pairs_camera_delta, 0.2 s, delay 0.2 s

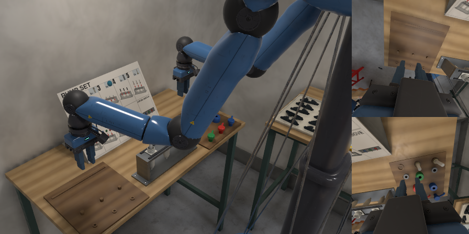R 32 -114 1533, -3 84 55, 65 -40 64, 26. L -289 145 1084, -2 83 56, 66 -41 64, 30. Base. Camera 1710, 2 -83 -55

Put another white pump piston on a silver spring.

R: position x=+15 y=+20 z=+52 rotation rx=+0.3 ry=+0.0 rz=+0.0 | L: position x=+0 y=+0 z=+0 rotation rx=+0.0 ry=+0.0 rz=+0.0 | base forward=+0 left=+0 turn_left=+0.0
